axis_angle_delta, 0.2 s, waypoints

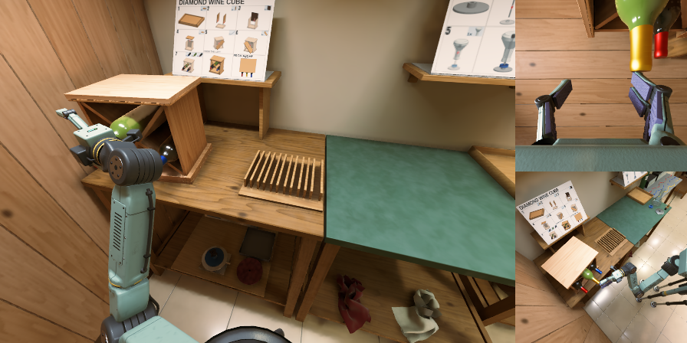R 713 377 284, 62 78 -1, -1 0 -100, 94. Base. Camera 241 -10 509, 78 -9 -63, -11 -99 0

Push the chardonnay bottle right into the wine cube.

position: 3.0 -0.8 0.0; rotation: 0.27 -0.85 -0.45 0.5; gripper: 9.4
base: 0.0 0.0 0.0
